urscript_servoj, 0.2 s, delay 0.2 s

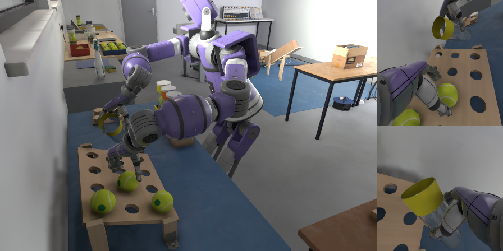R joints 107 -4 -91 80 47 -90 108, 539 148 189, 5 15 -99, 94 -35 0, 67, tips 15 6 125, 24 88 126, 7 89 125, -10 42 56. L joints 95 63 -72 62 115 -69 -64, 551 408 164, 0 0 -100, -58 81 0, 79, tips 15 0 125, 24 -94 125, 6 -94 125, -10 -40 66. Torso joints 455. Base. Camera 634 1078 668, -35 -81 -46, -92 40 0
servoj([1.8735, -0.0689, -1.5842, 1.3884, 0.8141, -1.5698, 1.8777]) # right
rq_move(76) # right
set_thumb([0.015, 0.006, 0.125]) # right
set_index([0.024, 0.088, 0.126]) # right
set_middle([0.007, 0.089, 0.125]) # right
set_ring([-0.010, 0.042, 0.056]) # right
servoj([1.6557, 1.1046, -1.2651, 1.0741, 2.0107, -1.1961, -1.1201]) # left
rq_move(46) # left
set_thumb([0.015, 0.000, 0.125]) # left
set_index([0.024, -0.094, 0.125]) # left
set_middle([0.006, -0.094, 0.125]) # left
set_ring([-0.010, -0.040, 0.066]) # left
set_torso([0.455])
set_base([0.000, 0.000, 0.0000])

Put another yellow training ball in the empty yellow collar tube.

rq_move(115) # right
set_thumb([0.017, 0.040, 0.120]) # right
set_index([0.023, 0.071, 0.125]) # right
set_middle([0.006, 0.072, 0.122]) # right
servoj([1.5878, 1.0821, -1.2554, 1.0433, 2.0224, -1.1464, -1.1695]) # left
rq_move(47) # left
set_index([0.024, -0.094, 0.126]) # left
set_ring([-0.010, -0.040, 0.067]) # left
